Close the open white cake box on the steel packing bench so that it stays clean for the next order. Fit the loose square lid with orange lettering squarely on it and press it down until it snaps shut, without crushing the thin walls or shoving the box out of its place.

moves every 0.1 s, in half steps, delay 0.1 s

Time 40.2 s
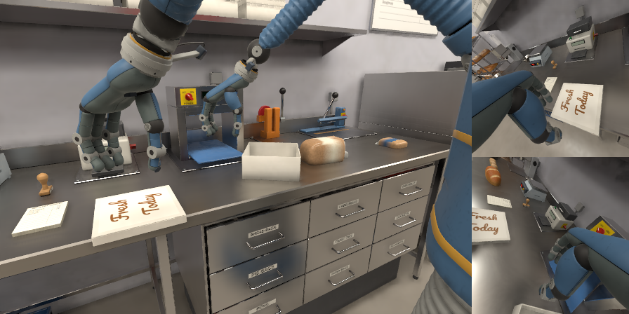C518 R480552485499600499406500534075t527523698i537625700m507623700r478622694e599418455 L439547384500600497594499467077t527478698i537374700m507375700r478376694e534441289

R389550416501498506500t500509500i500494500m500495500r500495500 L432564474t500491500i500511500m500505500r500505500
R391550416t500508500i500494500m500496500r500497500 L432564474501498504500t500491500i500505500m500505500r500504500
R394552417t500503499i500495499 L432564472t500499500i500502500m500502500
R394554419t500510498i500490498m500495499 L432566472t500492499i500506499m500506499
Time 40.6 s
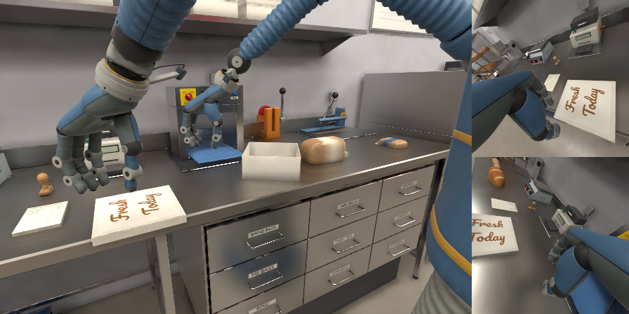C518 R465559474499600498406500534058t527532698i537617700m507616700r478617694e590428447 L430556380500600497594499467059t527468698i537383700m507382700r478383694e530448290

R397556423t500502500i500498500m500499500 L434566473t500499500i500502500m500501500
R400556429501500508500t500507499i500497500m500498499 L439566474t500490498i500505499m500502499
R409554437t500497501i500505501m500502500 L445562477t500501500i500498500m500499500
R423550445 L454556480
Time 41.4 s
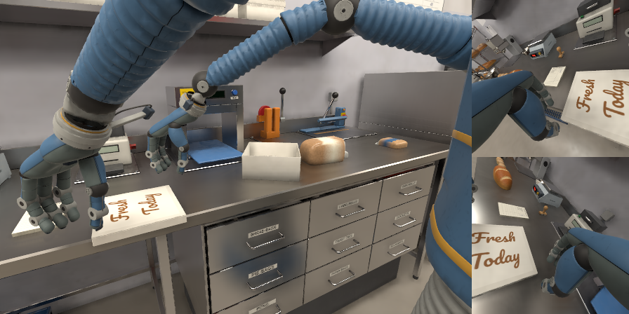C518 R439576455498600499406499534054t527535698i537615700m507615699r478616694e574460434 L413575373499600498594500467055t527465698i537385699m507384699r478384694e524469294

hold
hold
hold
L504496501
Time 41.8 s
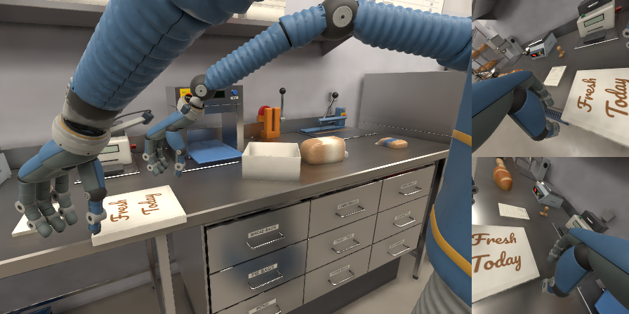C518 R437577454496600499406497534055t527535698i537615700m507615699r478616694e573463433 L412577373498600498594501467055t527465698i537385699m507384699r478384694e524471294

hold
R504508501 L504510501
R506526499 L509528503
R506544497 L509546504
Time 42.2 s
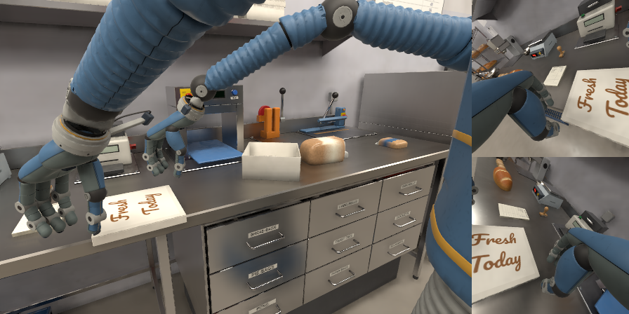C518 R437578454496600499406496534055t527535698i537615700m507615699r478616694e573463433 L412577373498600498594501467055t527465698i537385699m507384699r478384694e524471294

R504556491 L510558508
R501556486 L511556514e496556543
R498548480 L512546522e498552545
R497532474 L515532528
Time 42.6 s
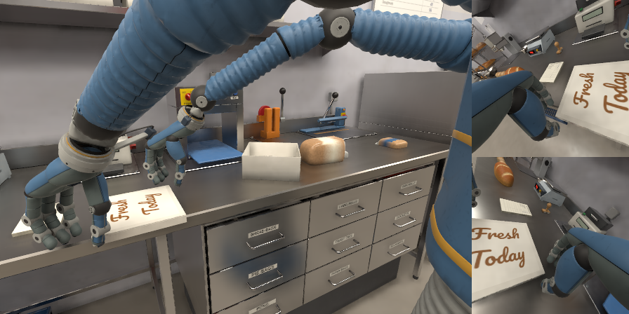C518 R437586453496600499406497534055t527535698i537615700m507615699r478616694e571469433 L412586374498600498594501467055t527465698i537385699m507384699r478384694e523476296

R497516470t500501500i500499500r500499500 L516514534r500501500
R496506468t500505500i500495500m500492500r500495500 L519502535t500492500i500508500m500508500r500505500
R494500469m500491500 L518496533t500498500i501500500m500499500
R498498476t500505500i500495500m500496500r500495500 L516496523t500495500i500502500m499500500r500505500
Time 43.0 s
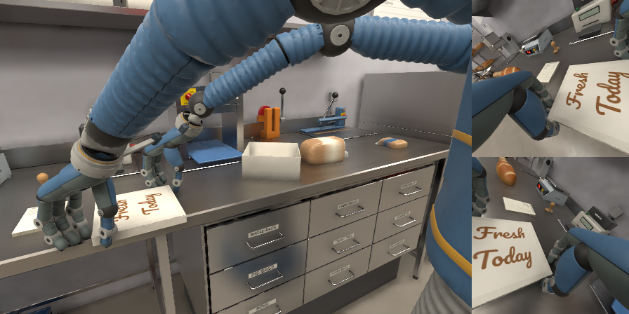C518 R435590448496600499406497534046t526538698i537612700m507609699r478612694e570474430 L414590380498600498594501467046t526461698i537390699m507388699r478388694e524477302

Rt501500500i501500500m500501500r500494500 Lt501493499i500503500m500501500r500505500
Rt502503499i501498499m500502500 L510496512t503492499
Rt502506499i501496499m500499500 Li500505499
Rt503508499
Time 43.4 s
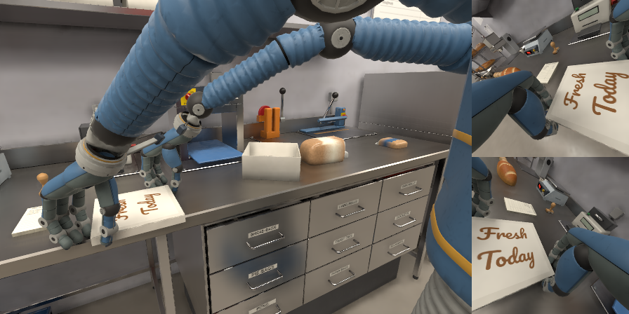C518 R435590447496600500406497534046t525539698i536612699m507609699r478607694e570475429 L414590380497600497595502468046t524461698i536388700m507389699r478392694e524477302

Lt505493499
hold
R507488493i500495499 L512488512
R509474494 L515472514
R518454501500500500500 L522452520
R530434507500502500500 L530430529502504500500
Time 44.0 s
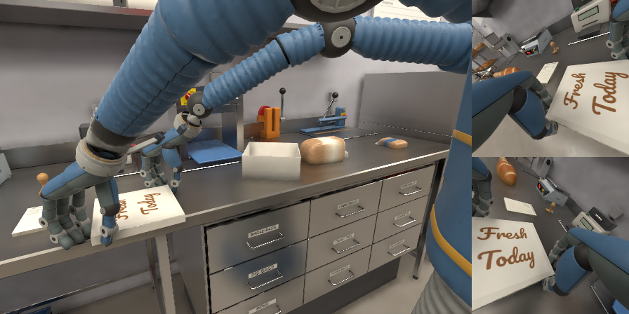C518 R435589448496600500406496534044t525540698i536612700m507608699r478606694e571472429 L415589380498600497595501468046t524461698i536388699m507389699r478393694e524475302

R550416519500506500500 L545416545502508500500
R570408530498508502500 L557408559500510502500
R589410541498512500500 L568410571500512502500
R604418548498512500500 L578418582500514500500
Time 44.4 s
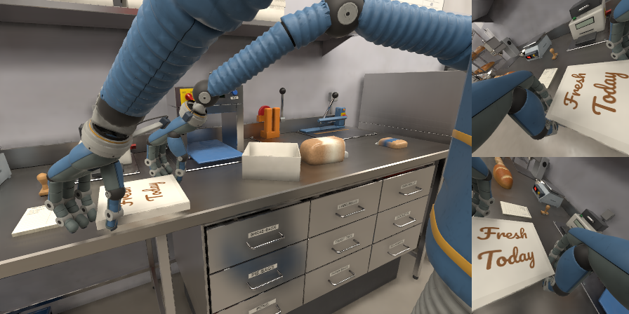C518 R442577452494600501407495537044t525540698i536612700m507608699r478606694e575454426 L419578385497600498594502465046t524461698i536388699m507389699r478393694e526465301

R611430553500514498500 L585428586502516500500t506493499
R615440555500514498500 L589436590502518500500
R618448556499516496500 L592444591502518500500e513472536
R622454557499516496500 L594450595502518500500
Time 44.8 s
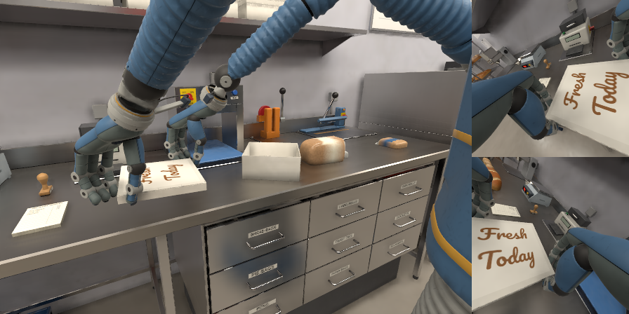C518 R459567461493600501411493544044t525540698i536612700m507608699r478606694e583435424 L430567397495600498591504458046t524461698i536388699m507389699r478393694e528456302

R624458559499516496500 L597456597502518500500
R625462561499516496500 L598460596502518500500
R625468561500516498500 L598466596502518500500
R625472561500516498500 L600472596502518500500
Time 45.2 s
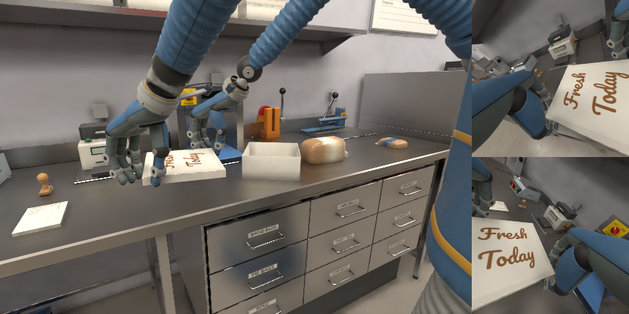C518 R477561472492600502415492552044t525540698i536612700m507608699r478606694e592423423 L443561410494600500586505450046t524461698i536388699m507389699r478393694e531449307

R627478561500516498500t504505499i501494499 L603478597502518500500
R627480563499516496500 L603478597502518500500
R627484563499516496500 L603480597502518500500t507493499
R625488561500516498500 L603480599502518500500
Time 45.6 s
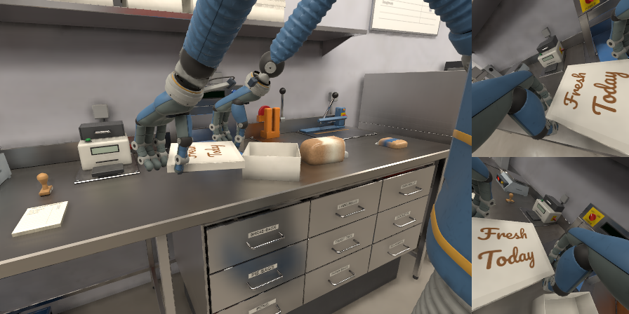C518 R494558481492600503419491558044t525540697i536612700m507608699r478606694e597416423 L455559422494600500582505443046t524461698i536388699m507389699r478393694e533447312

R624490559500516498500 L603484599502518500500
R622492559500518498500 L603488601504518499500
R625492561500518498500 L605494601504518499500e516510566
R625492561500518498500 L607498601504518499500
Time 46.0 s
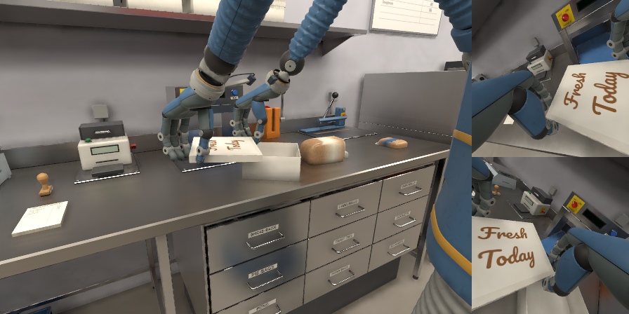C518 R515557493492600504426491566044t525540697i536612700m507608699r478606694e605408426 L470556438493600501576506435046t525460698i536388699m507389699r478393694e537444321

R625494561502518498500 L612498602504518499500
R625496561502518498500 L614496604504518499500
R626500559502518498500 L614498604504518499500
R626502559500516500500 L612500604504520499500
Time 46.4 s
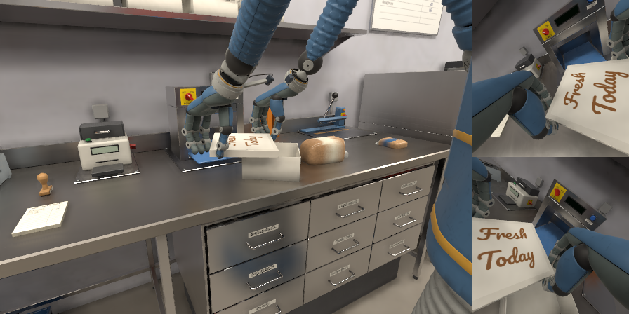C518 R534556504492599506432490573044t525540697i536612700m507608699r478606694e610404430 L485557453493600502570507428046t525460698i536388699m507389699r478393694e540443331

R624506555500516500500 L609504600504518499500
R617508552500516500500t505506499e510496543 L607506599504518499500
R604508546502514500500 L597506588504516499500
R588508537502512500500 L587506576504514501500
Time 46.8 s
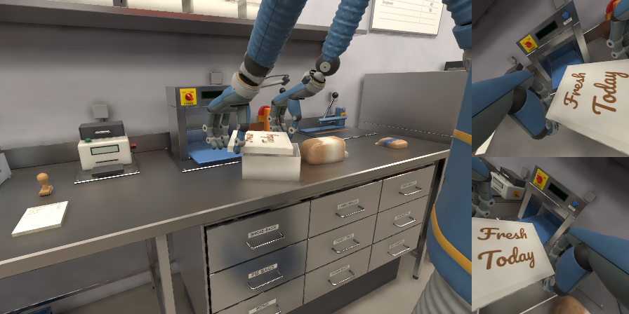C518 R551557512491599507438489578044t525540697i536612700m507608699r478606694e613401436 L498557466493600503564507423046t525460698i536388699m507389699r478393694e543445338

R568506528502510498500 L570504561504512499500
R550506519500508498500 L557502547504510499500
R532504510500506498500 L542502533
hold
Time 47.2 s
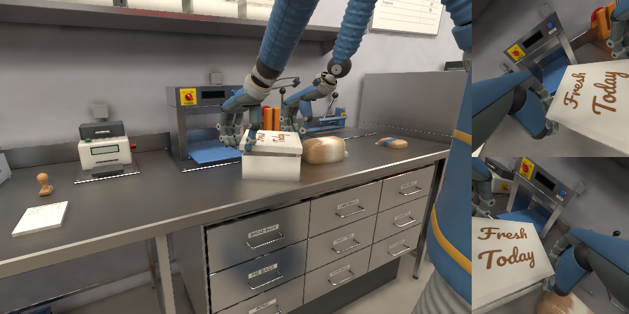C518 R564559519492599507444489582044t525540697i536612700m507608699r478606694e615401441 L508559476492600504558508419046t525460698i536388699m507389699r478393694e546448346

hold
hold
hold
hold
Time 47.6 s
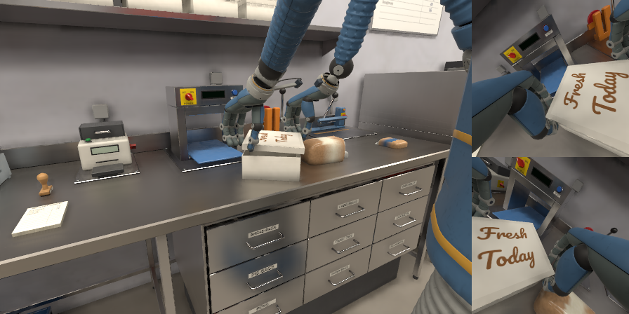C518 R566560520492599508445490583044t525540697i536612700m507608699r478606694e614401441 L510559478492600505557508418046t525460698i536388699m507389699r478393694e546448347

hold
L511498502
R492498489502500502500 L508502501
R490502488 L504504499504502499500
R489506486 L504508501
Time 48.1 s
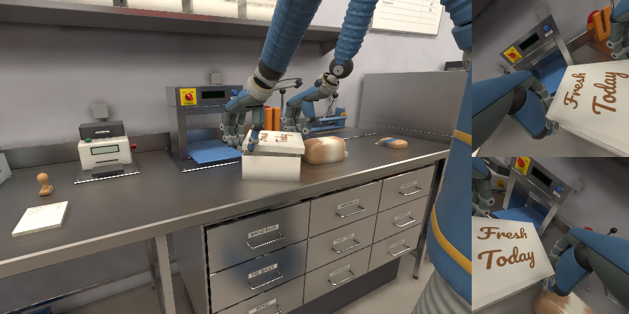C518 R566560520493599508445489583044t525540697i536612700m507608699r478606694e613402439 L510560478492600505557508418046t525460698i536388699m507389699r478393694e546448347

R490508490t506505500i500494499 L506510501
R492512491 L509512503
R495512495 L511512504
R493512497 L511512506
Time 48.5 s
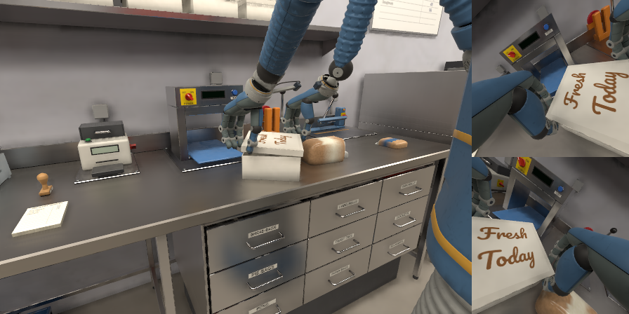C518 R565561519492599509445488583044t525540698i536612700m507608699r478606694e612403439 L509562478492600506556509418046t525460698i536388699m507389699r478393694e546449346

R491510497 L509510506
R490508500 L506510509
R488508500500500500500 L506508509500500498500
R490508502498500498500 L506508509499500496500
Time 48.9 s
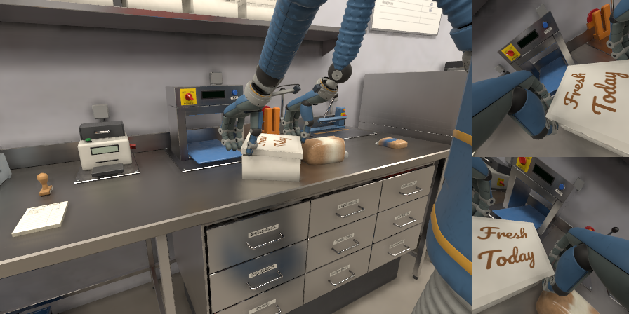C518 R565564520493599509445489583044t526540698i536612700m507608699r478606694e609405440 L508564478492600506556509418046t525460698i536388699m507389699r478393694e545452348

R490510500495500497500 L508510509497500496500
R491508497493498497500 L509510506497500494500
R493510495493498497500 L511512504495500495500
R493510493 L511514504495500495500
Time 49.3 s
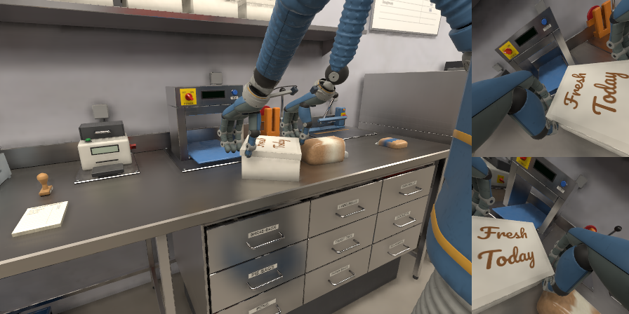C518 R564566521494600507445491583044t526540698i536612700m507608699r478606694e609406442 L507566479494600504557507418046t525460697i536388699m507389699r478393694e545454349

R493510493496500499500 L511512502495500495500
R493510493496500499500 L511512502
R495512493 L511512502
R497512492 L513512502
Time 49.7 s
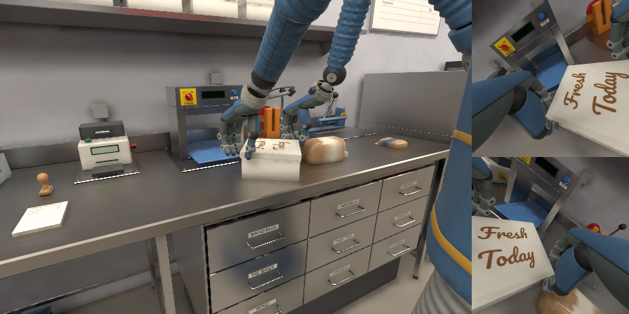C518 R564569521496600504445495583044t526540698i536612700m507608699r478606694e609406446 L507568479496600500557503418046t525460698i536388699m507389699r478393694e544458350

R497512492 L513512504
R497510492 L513510504
R495508493 L513510504
R495506493 L513508502
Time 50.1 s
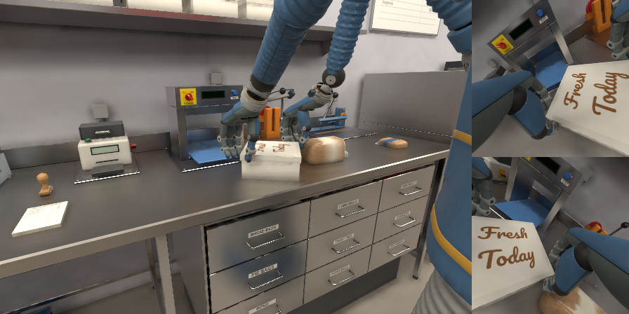C518 R564571521497600503445495583044t526540698i536612700m507608699r478606694e608408447 L507571479496600500557502418046t524460697i536388699m507389699r478393694e544459350

L513506502
hold
hold
R502498498t504504499i500496499 L504500497t505496500i500504500
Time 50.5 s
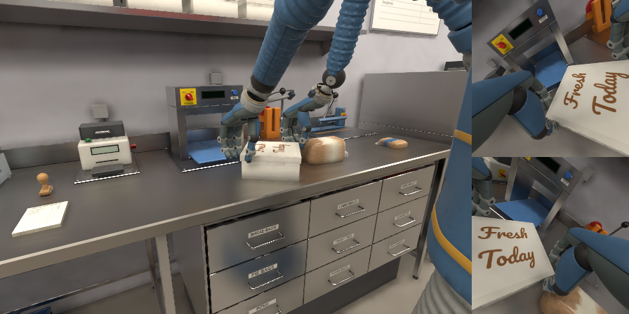C518 R564571521496600503445495583044t526540698i536612699m507608699r478606694e607408448 L507571479496600500557502418045t524460697i536388699m507389699r478393694e544460351

R509496503t501501500i500499500 L497496492t501499500i500501500
R514492508t500499500i500501500m500501500r500501500 L492494489t500501500i500499500m500499500r500499500e496512499
R520486509 L487488484
R521462506t500498500i500503500m500503500r500503500 L487464482t500501500i500498500m500498500r500498500
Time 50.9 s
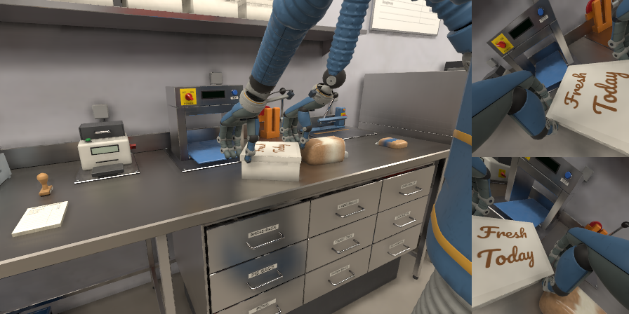C518 R565571521496600503445495583045t526539698i535612699m507608699r478607694e608408449 L507571479497600501557502418047t525461697i536387700m507389699r478392694e544460350

R520436500t500495500i501504500m500506500r500509500 L491434481t500505500i500496500m500496500r500491500
R521402490t500488500i501512500m500514500r500514500 L502402477t501513500i500488500m500488500r500485500
R523380482t501481500i501519500m500518500r500516500 L511380470t501521500i501481500m500482500r500484501
R529370468t501476500i501524500m500519501r500518501 L519372458t501524501i501477500m500480501r500482501
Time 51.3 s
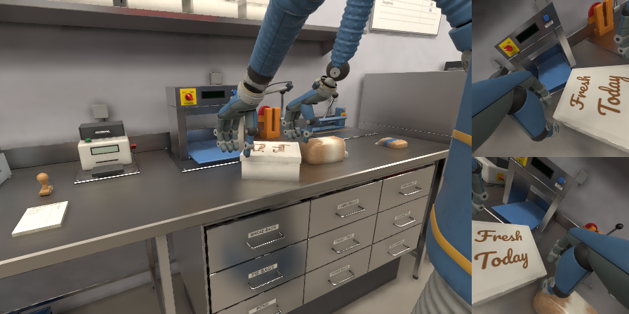C518 R568562522496600503445495583064t526531698i536622700m507619699r478619694e615402448 L505562476496600501557503418064t525469698i536379700m507380699r478380694e543455346

R535376457i500515500m500518500r500518500 L528372450t501517500i501485500m500483500r500482500
R538396451r500514500 L533394445t501509500i500493500r500487499e503440451
R536420449r500508499 L534418449r500493499e504450457
R526450463 L526450463
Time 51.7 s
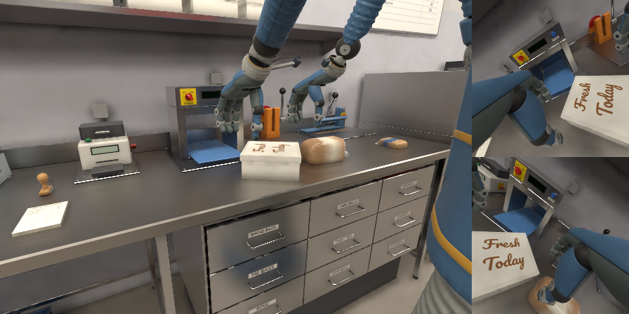C518 R573544516495600504445494583104t527510698i537640700m507640699r478639694e631390436 L509544469496600502557504418104t526490698i537360700m507360699r478360694e544442337

R514474477 L514474477
hold
hold
hold
